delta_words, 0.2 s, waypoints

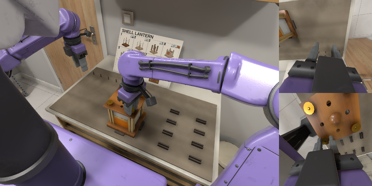R -18 433 342, -5 100 4, 63 0 78, 26. L -273 409 578, 0 100 0, -77 0 64, 44. Base. Camera 626, 2 71 70, 100 -3 0

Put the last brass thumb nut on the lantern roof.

R down 6 close 25 L right 0 tipaway 0 B500500500
